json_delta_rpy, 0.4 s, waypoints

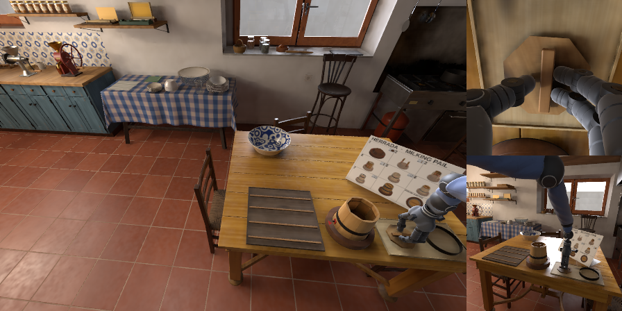R 842 -589 835, 0 1 -100, -96 -26 0, 21, tips 0 -23 176, 15 21 178, -15 20 178. Base. Camera 137 21 1736, 70 27 -66, 35 -94 -1

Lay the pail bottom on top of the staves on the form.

{"arm": {"position": {"x": -1.3, "y": -0.1, "z": -2.5}, "rotation": {"roll": 0.0, "pitch": 0.2, "yaw": 0.0}, "grip": 0.09, "thumb": {"thumb_x": 0.0, "thumb_y": 7.7, "thumb_z": 0.0}, "index": {"index_x": 0.0, "index_y": -0.5, "index_z": 0.2}, "middle": {"middle_x": 0.0, "middle_y": 0.1, "middle_z": 1.0}}}
